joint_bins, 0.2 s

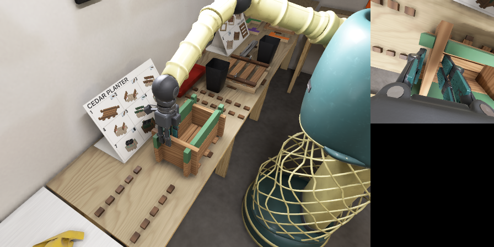R joints 110 -10 65 76 117 69 90, 693 336 172, 0 0 -100, -24 -97 0, 38. Torso joints 693. Camera 454 902 854, 21 -68 -71, -96 -29 0

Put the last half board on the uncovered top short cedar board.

133 131 131 130 131 132 128 87 128
